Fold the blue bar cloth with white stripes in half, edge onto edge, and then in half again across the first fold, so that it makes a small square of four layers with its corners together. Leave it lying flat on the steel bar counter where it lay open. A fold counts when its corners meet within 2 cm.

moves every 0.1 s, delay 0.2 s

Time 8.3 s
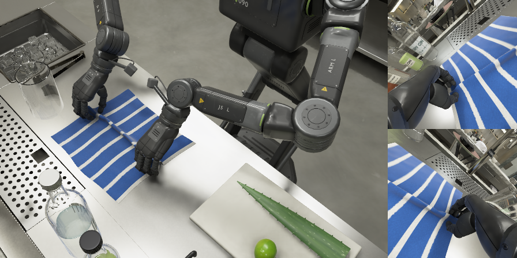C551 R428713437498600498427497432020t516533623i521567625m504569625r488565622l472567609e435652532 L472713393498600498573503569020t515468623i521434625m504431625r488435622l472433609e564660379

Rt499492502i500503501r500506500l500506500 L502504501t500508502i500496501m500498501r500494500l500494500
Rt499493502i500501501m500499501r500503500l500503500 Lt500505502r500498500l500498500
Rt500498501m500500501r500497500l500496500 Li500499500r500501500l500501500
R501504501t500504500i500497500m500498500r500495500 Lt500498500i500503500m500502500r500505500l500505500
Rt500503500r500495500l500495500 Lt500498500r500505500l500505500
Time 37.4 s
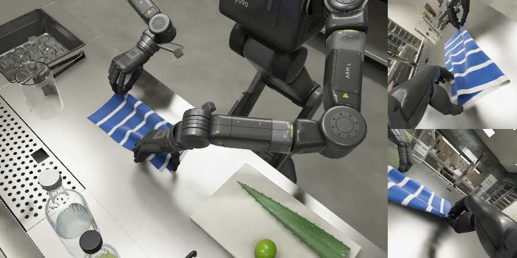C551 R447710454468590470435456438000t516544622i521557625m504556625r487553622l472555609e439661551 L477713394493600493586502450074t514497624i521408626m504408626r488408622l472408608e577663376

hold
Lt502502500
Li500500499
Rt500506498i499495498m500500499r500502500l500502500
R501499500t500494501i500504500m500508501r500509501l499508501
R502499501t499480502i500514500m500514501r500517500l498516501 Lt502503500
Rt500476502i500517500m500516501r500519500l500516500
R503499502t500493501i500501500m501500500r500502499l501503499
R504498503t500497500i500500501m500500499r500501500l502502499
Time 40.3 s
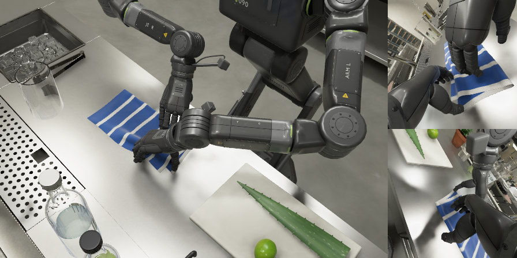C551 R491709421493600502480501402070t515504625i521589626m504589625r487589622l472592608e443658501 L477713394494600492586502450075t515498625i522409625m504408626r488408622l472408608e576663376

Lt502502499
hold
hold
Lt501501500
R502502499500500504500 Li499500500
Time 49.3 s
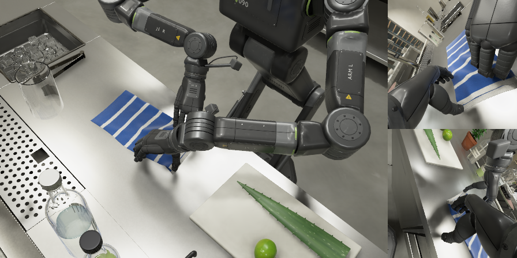C551 R499712425489599505485503401070t515504625i521589625m504589625r487589622l472592608e445660497 L477713394489599495586507450075t515498624i521408626m504408626r488408622l472408608e579664376

hold
hold
hold
hold
Lt501501501
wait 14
Lt501500500
hold
hold
hold
hold
Lt501501500
hold
hold
hold
hold
hold
hold
hold
hold
hold
hold
R501499500500502500500
R504497500501507499500
R509496500502514497500
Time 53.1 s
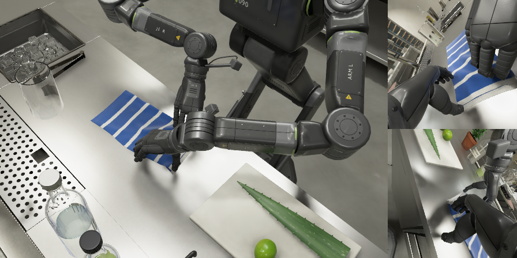C551 R499712425489599505485503401070t515504625i521589625m504589625r487589622l472592608e445660497 L477713394489599495586507450075t515498624i521408626m504408626r488408622l472408608e579664376

R512497501501518496500 Lt501500500
R514498502500520496500
R514499502499521497500e514510484
R513500502499521497500
R511501501499518498500
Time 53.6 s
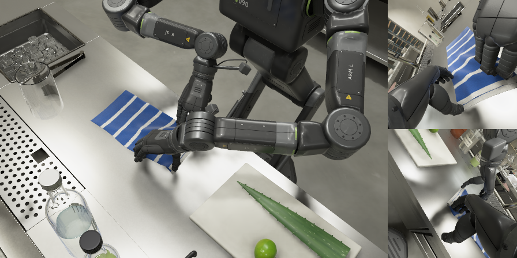C551 R505711426497600508458505409070t515504625i521589625m504589625r487589622l472592608e451664490 L477713394489599495586507450075t515498624i521408626m504408626r488408622l472408608e579664376

R509502501499514498500
R505502500499508499500
hold
R500501501 Lt501501500
R500502501
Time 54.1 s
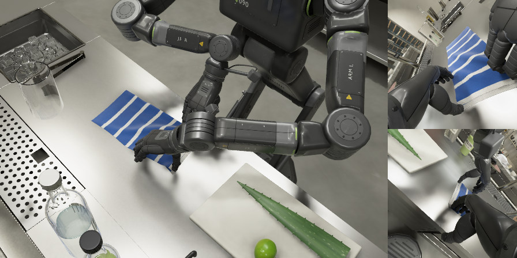C551 R508712426501600506440505420070t515504625i521589625m504589625r487589622l472592608e456668485 L477713394489599495586507450075t515498624i521408626m504408626r488408622l472408608e579664376

hold
R500500501
R500497501
R499492501501499500500m499501500 L501504500
R492484505500493500500 L502499500
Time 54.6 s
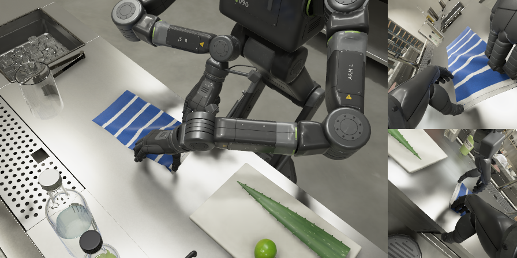C551 R508712426500600506441505420070t515504625i521590625m504589625r487589622l472592608e456668485 L477713394489599495586507449075t515498624i521408626m504408626r488408622l472408608e579664376

R483476511500487500500 L503493499
R471474518499482499500 L502483500
R465476523499480498500m501500500e462476551 L500474502
R464482524499480498500e465478556 L500474503t499500501
R470488520499482498500 L500480502t499500500
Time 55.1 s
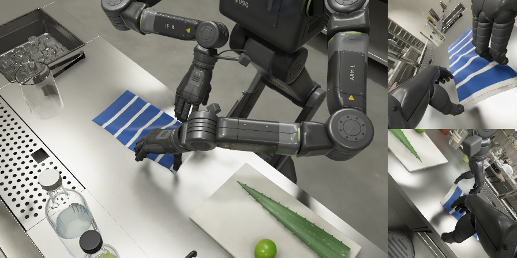C551 R499703431500600506459505409070t515504625i521590625m504590625r487589622l472592608e445660498 L478708393489599496586508450075t516498624i521408626m504408626r488408622l472408608e580662375

R482494511500489498500
R493497504500495499500 L501495500
hold
hold
hold
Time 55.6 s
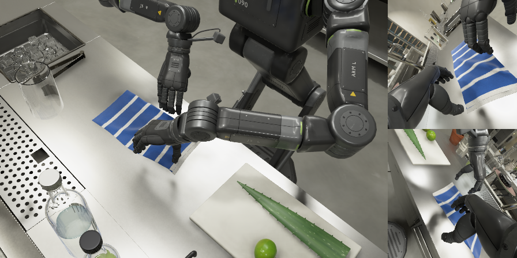C551 R491700436501600505475505403070t515504625i521590625m504590625r487589622l472592608e438656512 L478703393489599496586508449075t515498624i521408626m504408626r488408622l472408608e580660374

hold
hold
R500500502 L499499501
hold
R500500502
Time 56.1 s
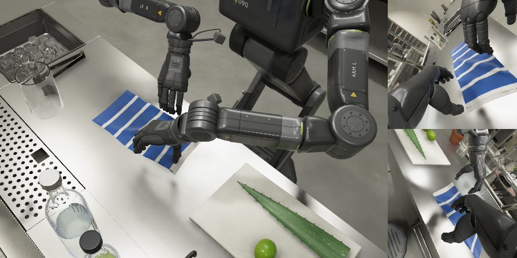C551 R491700436501600505475505403070t515504625i521590625m504590625r487589622l472592608e438656512 L478703393489599496586508449075t515498624i521408626m504408626r488408622l472408608e580660374

L500499502
hold
hold
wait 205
R497499501499487500500t500504500i500495500m500496500r500496500l500495501 L497499505500502499500t500495500i500503500m500504500r500503500l500505501
R492499502498474499500i500494500m500495500l500494501 L492499510501503497500t500489500i500509500m500510500r500509500
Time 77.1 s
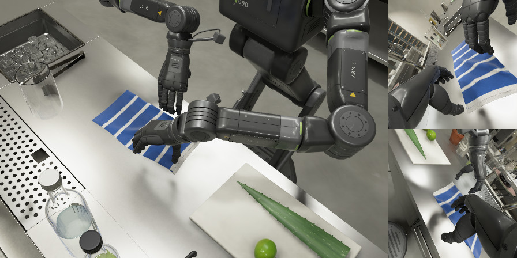C551 R491700437501600505475506403070t515504625i521590625m504590625r487589622l472592608e438656512 L477703394489599496586508449075t515498624i521408626m504408626r488408622l472408608e579660374

R485500504498465499500t500504500i500495500m500495500r500496500l500495500 L485500517501504497500t500489500i500510500m500510500r500511500l500504500
R481500504498462499500t500504500i500495500m500495500r500495500l500496500 L480501521501504497500t500495500i500503500m500505500r500504500l499500499
R479501504497461499500t500504500m500495500 L477501523501504497500t500501500r500503500l499498499
R479502502497461498500t500504500 L477501523502504496500t500496500i500502500m500502500l499500498e467498510
R480505500497464498500t500502500i500499500m500499500 L477502522502504497500t500499500i500501500m500501500l499494498e468497511
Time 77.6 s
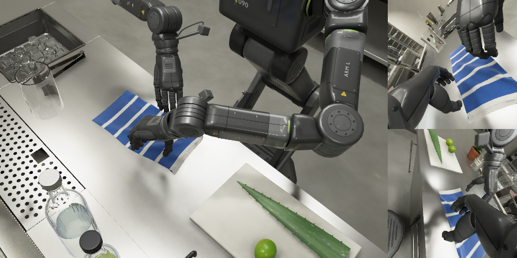C551 R486701438500600504515504401059t515509625i521583625m504584625r487584622l472584609e435653523 L473703399492600497584505446055t515488624i521417626m504418626r488418622l473417611e572660376

R482507497497466499500t500507500i500496500m500498500 L479503523501504497500t500498500m500502500l499500498
R487511495497471499500t500501500i500499500m500499500 L481504522501503498500i500502500m500500499l500500499
R491511494498476500500i500501500 L485505522501502498500l500502500
R495509494499483500500m500501500 L491505517
R498506496499488500500 L497504513500501500500l500501500
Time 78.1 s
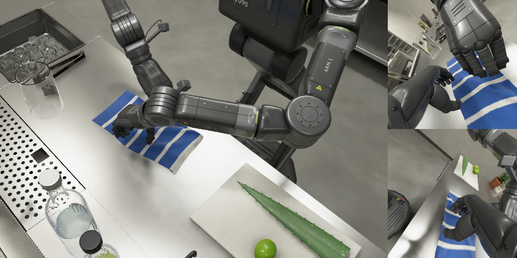C551 R477704436502600499570498428049t515515625i521579625m504580625r487581622l472583609e435653525 L461705411498600501580502440053t515487624i521418626m504420625r488419622l472416609e556660383

R499503498499494500500 L501502506500501500500
hold
hold
R501499500
hold
